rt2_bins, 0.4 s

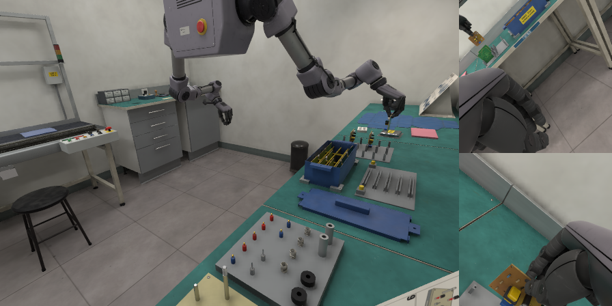R 550 -542 176, 1 -5 -100, 9 -99 5, 0, tips 15 42 123, 21 52 125, 5 51 125, -12 43 55, -28 40 51. L 409 323 72, 5 -10 -99, 10 99 -9, 8, tips 15 -35 124, 21 -58 125, 5 -58 125, -11 -40 66, -27 -38 59. Base. Camera -670 -659 427, 69 62 -36, 65 -76 -6

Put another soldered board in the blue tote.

0 77 157 127 125 128 128 255 128 128 128 128 128 128 128 128 128 128 128 128 128 128 128 128 128 128 128 128 128 234 128 128 128 128 128 128 128 128 128 128 128 128 128 128 128 128 128 128
